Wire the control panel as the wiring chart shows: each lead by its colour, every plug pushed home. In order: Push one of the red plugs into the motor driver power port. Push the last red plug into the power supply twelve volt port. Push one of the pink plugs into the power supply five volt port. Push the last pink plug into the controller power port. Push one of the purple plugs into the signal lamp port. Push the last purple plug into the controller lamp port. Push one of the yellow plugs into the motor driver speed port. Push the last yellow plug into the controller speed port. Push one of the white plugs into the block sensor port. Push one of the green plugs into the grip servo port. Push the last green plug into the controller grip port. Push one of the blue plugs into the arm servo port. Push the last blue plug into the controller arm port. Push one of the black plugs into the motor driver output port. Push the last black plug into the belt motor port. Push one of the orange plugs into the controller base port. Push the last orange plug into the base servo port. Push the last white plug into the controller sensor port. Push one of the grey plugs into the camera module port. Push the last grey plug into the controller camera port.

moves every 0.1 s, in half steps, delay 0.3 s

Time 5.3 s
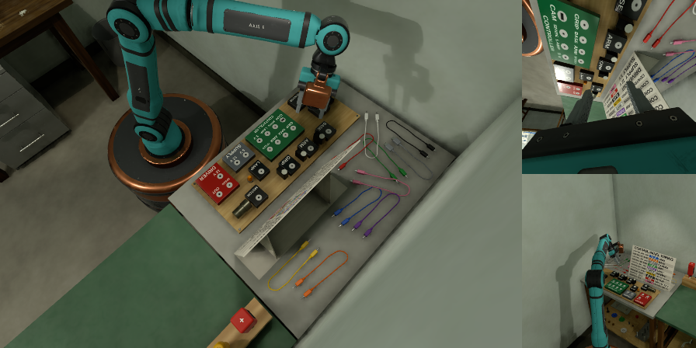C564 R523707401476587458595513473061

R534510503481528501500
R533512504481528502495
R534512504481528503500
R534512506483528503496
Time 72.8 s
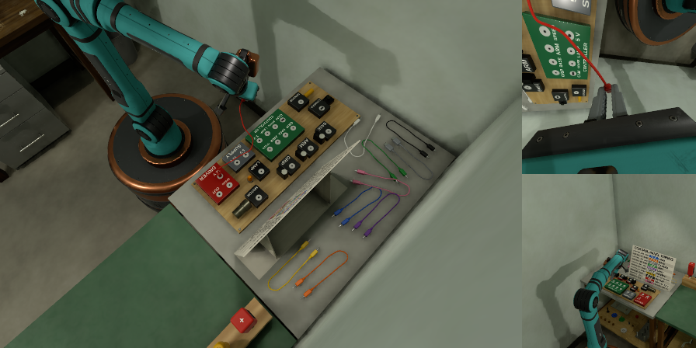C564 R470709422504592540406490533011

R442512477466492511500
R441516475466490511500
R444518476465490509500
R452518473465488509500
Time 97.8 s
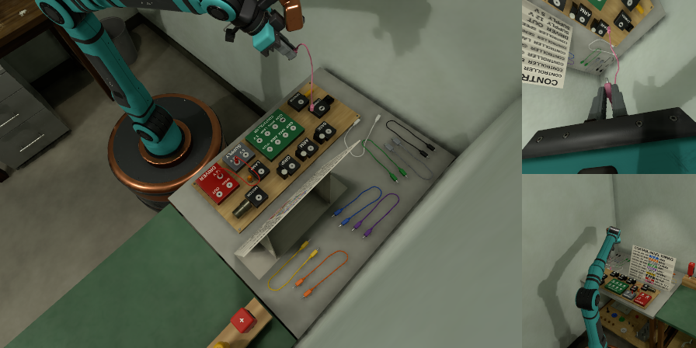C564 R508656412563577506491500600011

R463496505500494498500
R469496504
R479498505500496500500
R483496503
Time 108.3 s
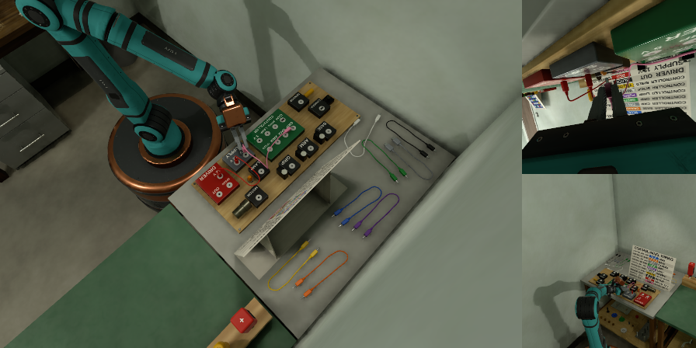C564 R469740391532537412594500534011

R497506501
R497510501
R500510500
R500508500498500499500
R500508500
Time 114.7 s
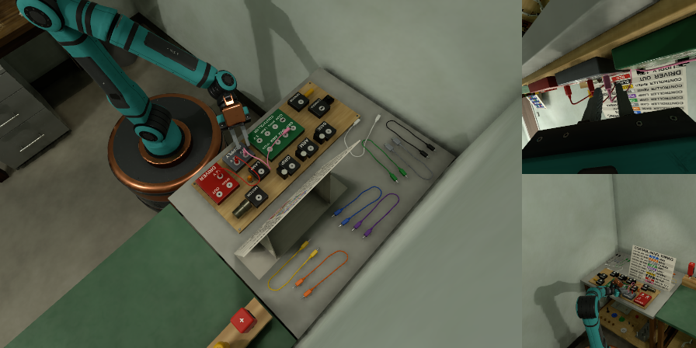C564 R468742394532535412594499534024

R494484511
hold
hold
hold
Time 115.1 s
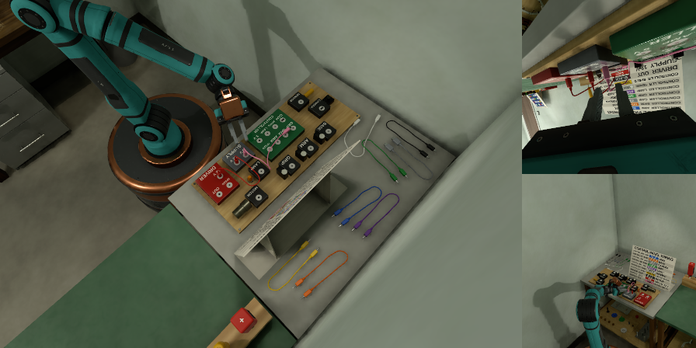C564 R467738397532535412594499534024

R499496504
R501494504
R504492508502502501500
R506490508506504500500
R509488510511508500500
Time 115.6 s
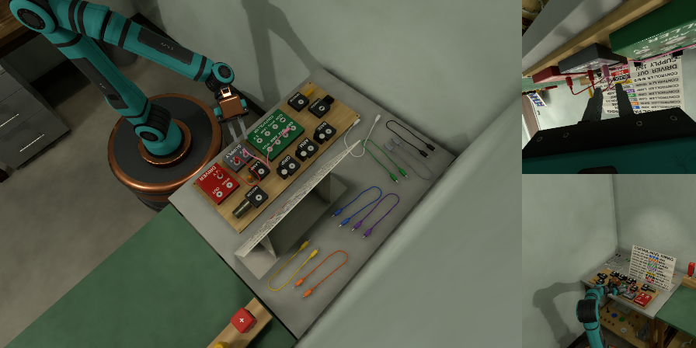C564 R467737397532535412594499534024

R511486510513514498500
R511486512517518499500
R510484514521522498500
R510484517526524497500
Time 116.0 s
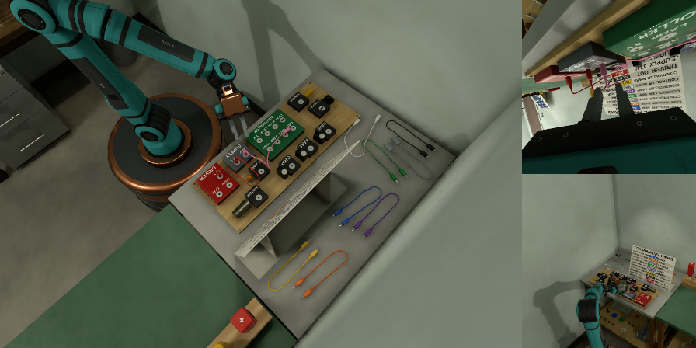C564 R468735399529539413595498531024

R510484517528524496500
R511486516527524497500
R510484516527524498500
R512486515526524497500
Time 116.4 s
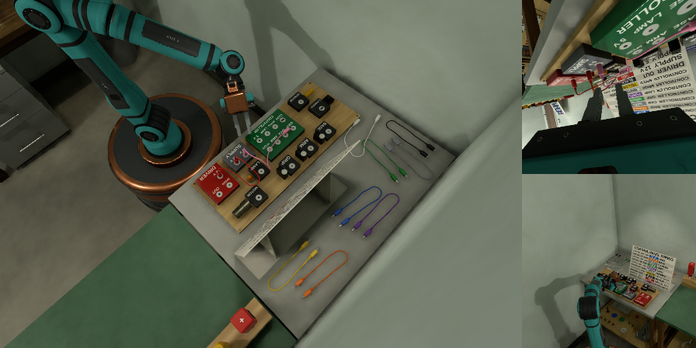C564 R470733401519549415598494519024

R513486515528522496500
R516490512528522495500
R516494512530522496500
R519498511530522494500
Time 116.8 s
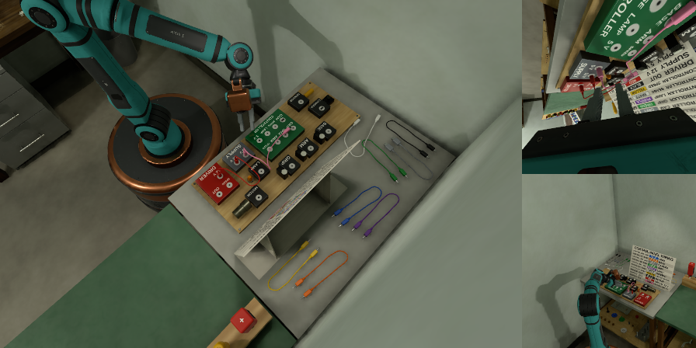C564 R473731404507564424599490500024

R521500508529522493500
R523500507529520492500
R523500506529520493500
R524500507529520494500
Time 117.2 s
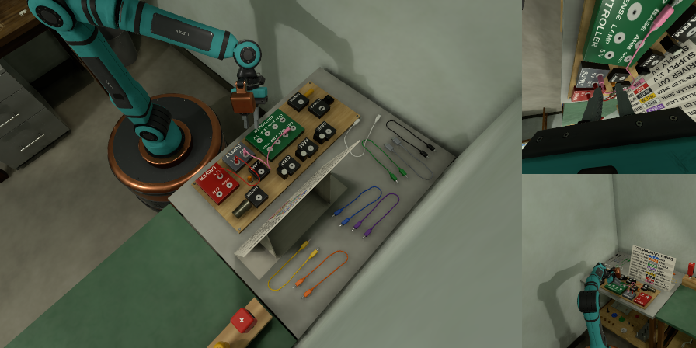C564 R476730406500576435598488486024

R525500508529520493500
R526500509529518491500
R526500508530518490500
R526500507530518489500
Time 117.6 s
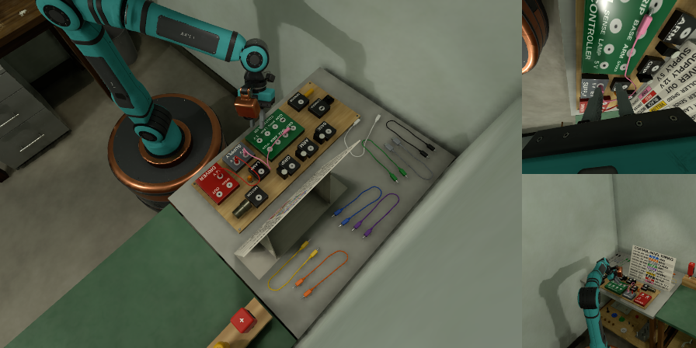C564 R481730407496588452595488470024

R526500506530518488500
R528500507530516488500
R528500506529516487500
R527500508530516488500
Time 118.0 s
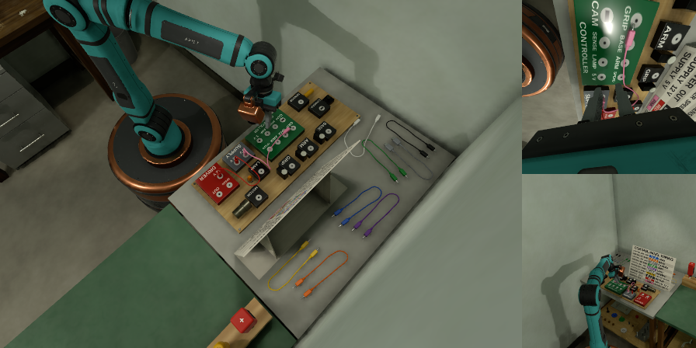C564 R487731408497595470589489457024

R526496508530516485500
R527498509531516485500
R526500507530516484500
R526502506528514485500
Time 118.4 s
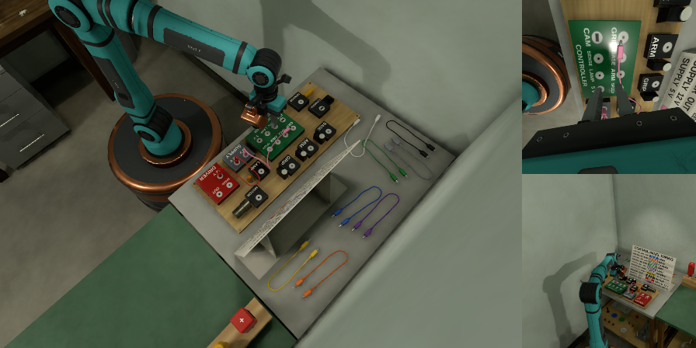C564 R492731409501599486584491447024

R524506502528514484500
R520508502527514483500
R517512499527514482500
R514514498525512483500
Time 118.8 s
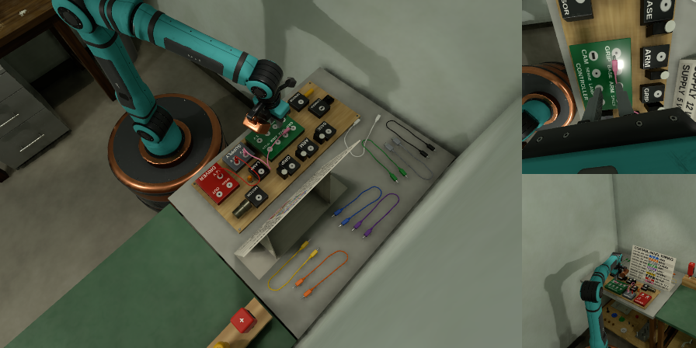C564 R497732410511599506577495437024

R513516496520510487500
R510516496514506489500
R508512497510504493500
R504508499
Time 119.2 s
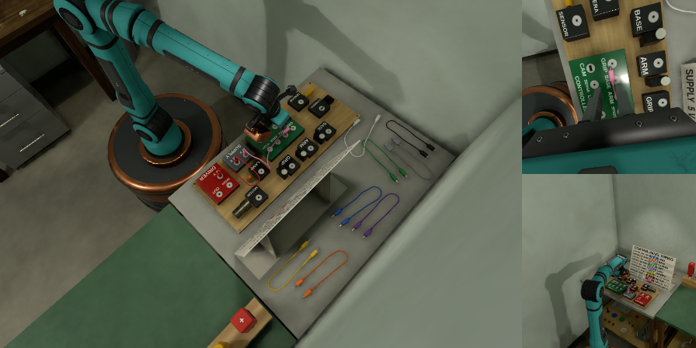C564 R501734410523595521571499430024

R501504499
hold
hold
hold
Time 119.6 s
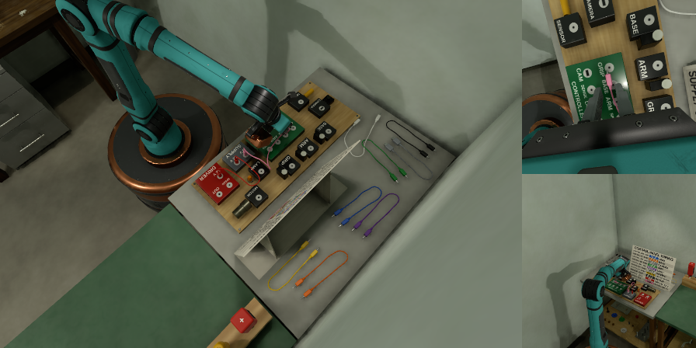C564 R503737409527593526570500428024

R500502503
R503510506500502497500
R507520510
R507528513501504499500
R509532514
R509532511
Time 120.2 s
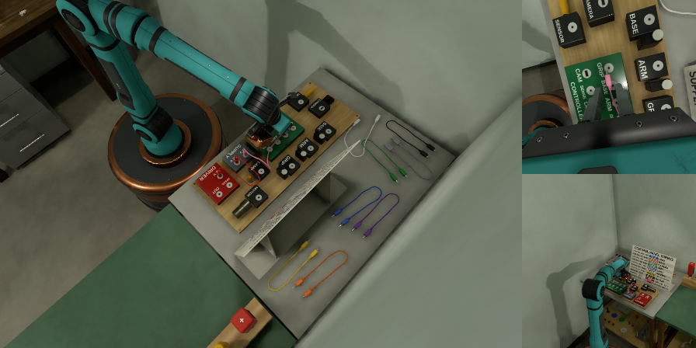C564 R503738409527593526569500428024

R506524508
R503520506
R502512504
R500508503
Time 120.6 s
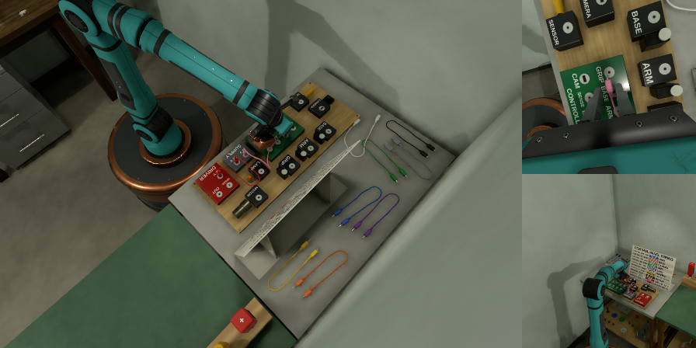C564 R505744412528592526568500427024

hold
hold
hold
R497496500499500499476
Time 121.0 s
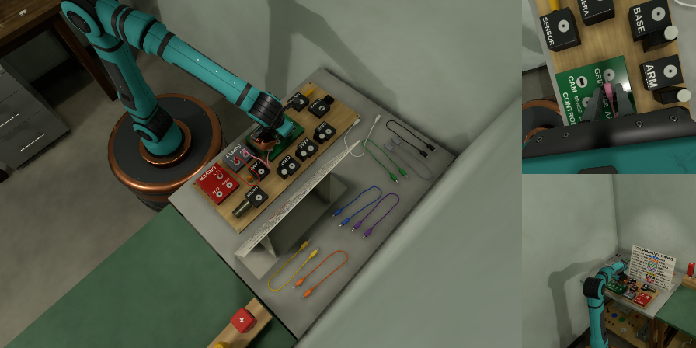C564 R506747413528592526568500427024

hold
hold
hold
hold
hold
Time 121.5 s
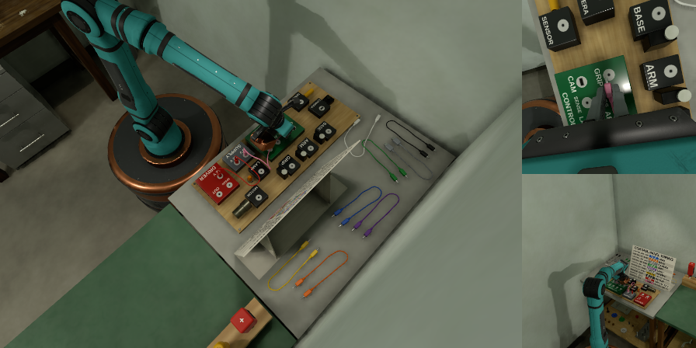C564 R506748413528592526568499427014

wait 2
R499496501
R499492501
R499486501
R497480500
R497476500
R497472500
R496468502
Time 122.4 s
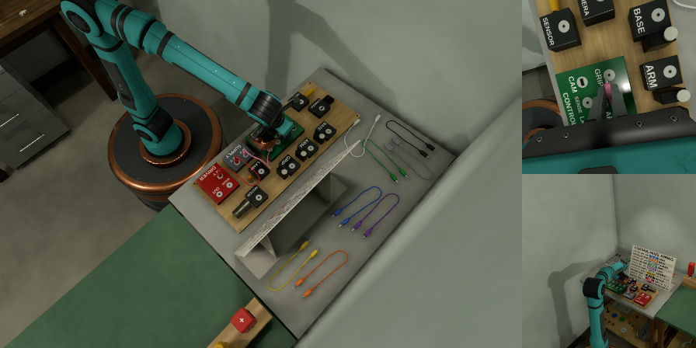C564 R506747413528592525568499427011

R493464502
R487462505499498501500
R482460508496496504500
R474458514490494510500
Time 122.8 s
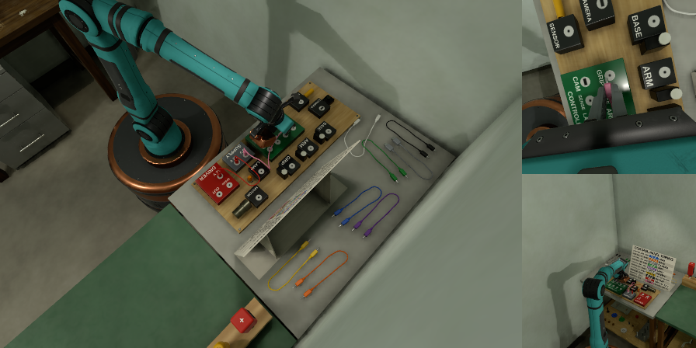C564 R506742413528592525568499427011

R469458515486490512500
R465456516482486516500
R463456514479484518500
R461454515477482522500
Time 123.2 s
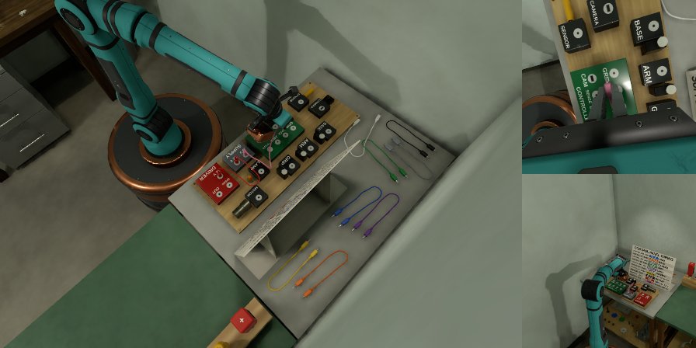C564 R504736413527593524569499428011

R461454514475482523500
R461454512474482522500
R459456513472482520500
R457458513473482518500
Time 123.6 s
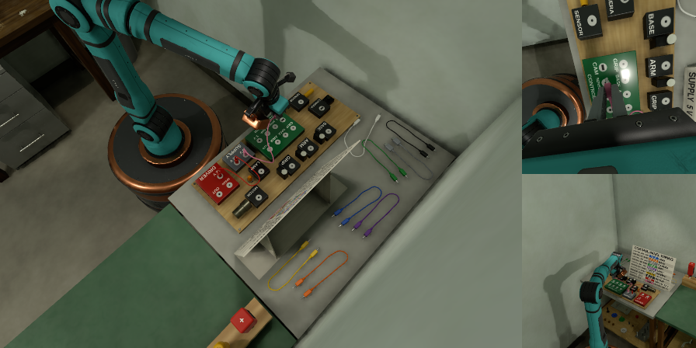C564 R497728417513598513576498435011

R454462511473482517500
R451468509473482518500
R448472507471482518500
R443474506471482517500
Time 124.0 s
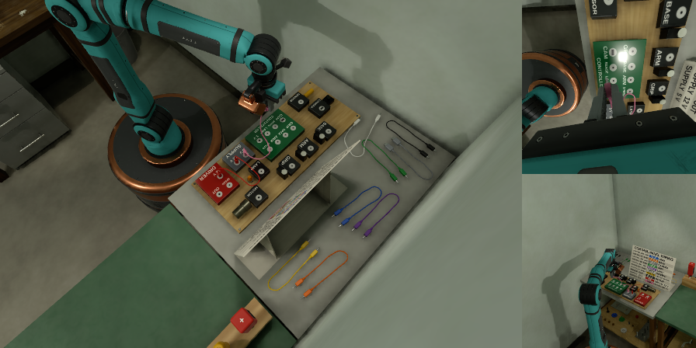C564 R491721419501600499582498443011

R441476505469484515500
R439478504471482513500
R442480503470482512500
R443480503471482513500
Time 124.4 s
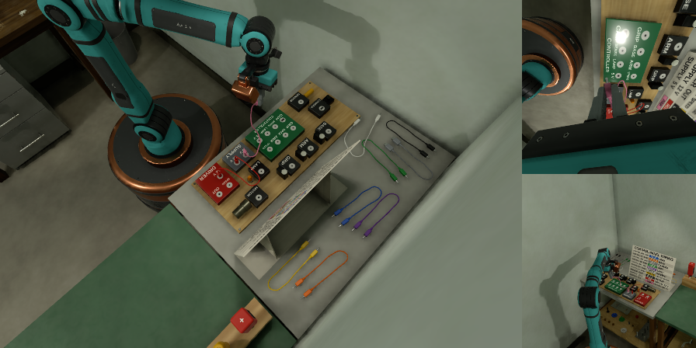C564 R481715420491597479589499455011

R443480503468482513500
R446484503467482510500
R449492500469482508500
R457506496469482507500
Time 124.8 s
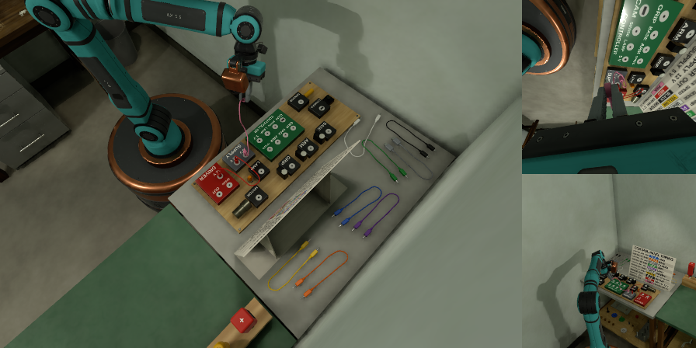C564 R472712421487592462593498464011

R465518493469482508500
R471530489469480507500
R475538487468480505500
R479542485468480504500
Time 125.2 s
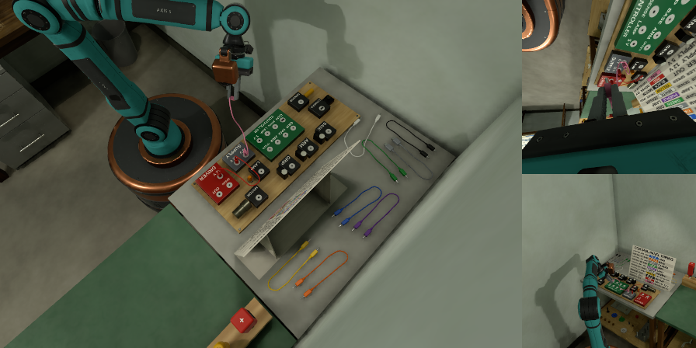C564 R463710421487581443597498475011

R486542486468480502500
R495538487470480501500
R503536486470478500500
R513530485472480501500
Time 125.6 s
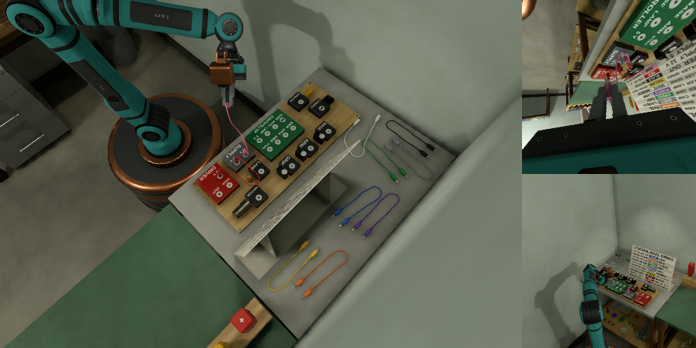C564 R457717419493566425599499489011

R524528484474480500500
R534526483478484499500
R537524482482488499500
R539524483488492499500
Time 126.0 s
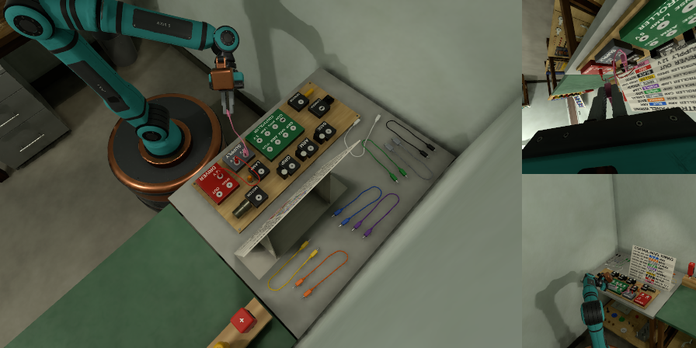C564 R457724416503550413600499503011

R538526484
R538524486
R536522486
R534520486
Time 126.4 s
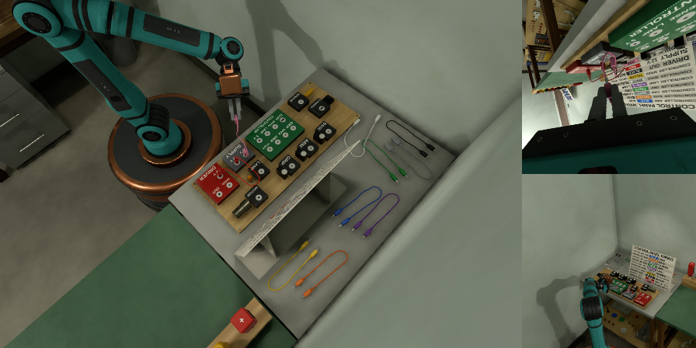C564 R464729412510539409599500511011

R530518485
R530516485
R528514485
R528514485
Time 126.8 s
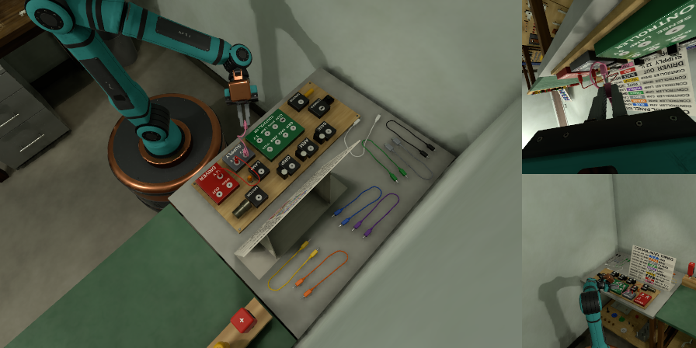C564 R470734410511539408599500511011

R526514487
R523510489
R517508492
R513504493
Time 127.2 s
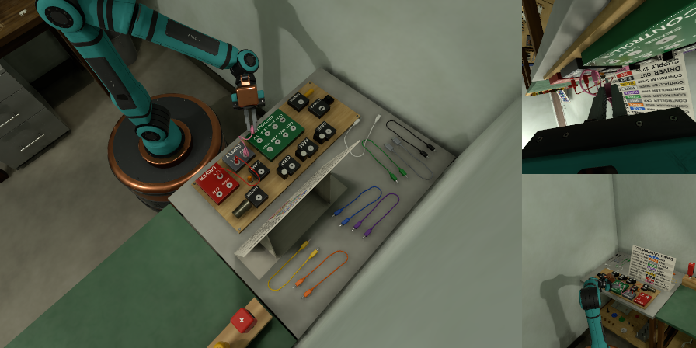C564 R477737407511539408599500511011

R507502495
hold
hold
hold
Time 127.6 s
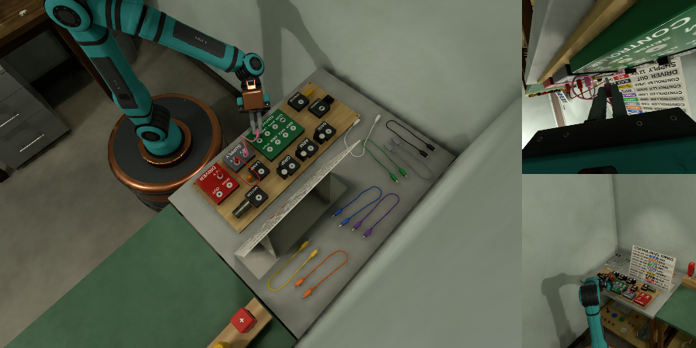C564 R480739405511539408599500511011

R498502502498498500500
R498506502
R498508502496500500500
R498508502
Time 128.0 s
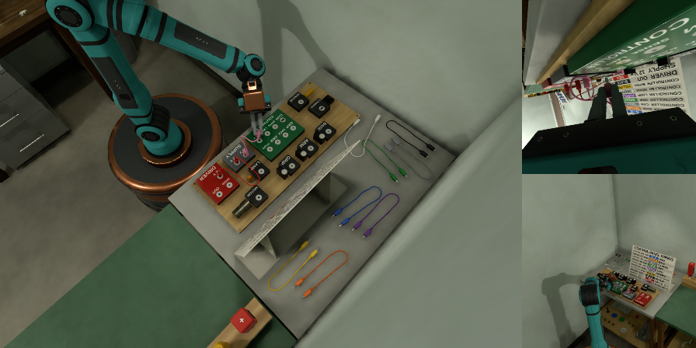C564 R481740404511539408599500512011

R498508502496500500500
R498508502
R498506502
R498504500
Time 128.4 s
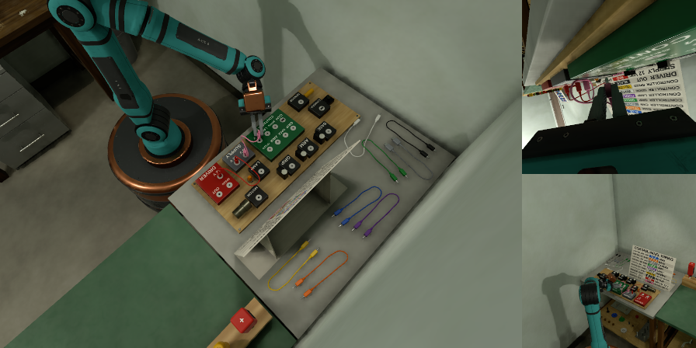C564 R481741405511537408599500512011

R498502500
R496502500
R498502502
R498504502
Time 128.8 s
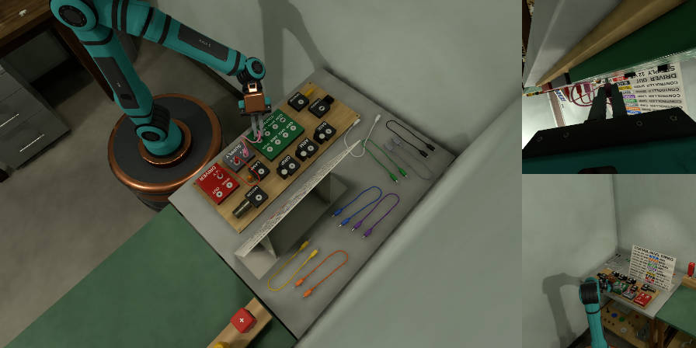C564 R481743405511536407599500512011

hold
R498500502500500500500
hold
hold
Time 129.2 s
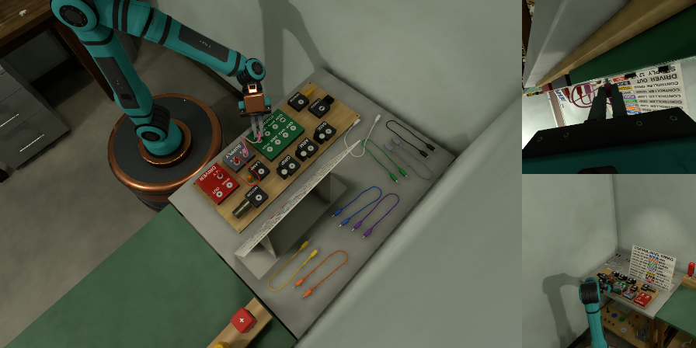C564 R481744404511535407599500512011

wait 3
R498502502
R498504502
R498506502
R498506502
R498506500
R498508500
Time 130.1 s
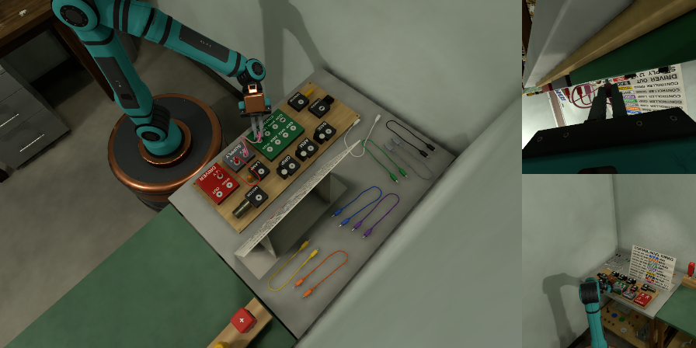C564 R481744404511535407599500512011

R498510500
R498510500
R498508500
R498508500
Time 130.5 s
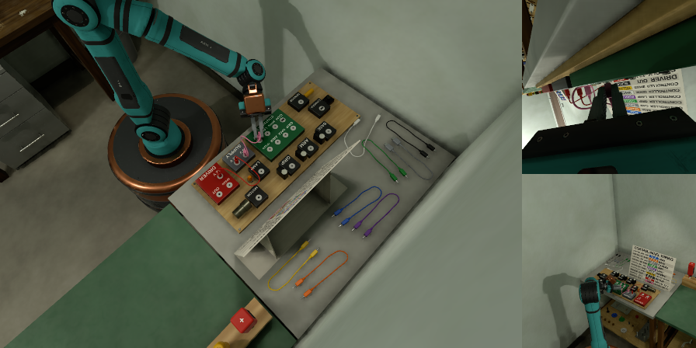C564 R481745404511535407599500512011

hold
hold
hold
hold
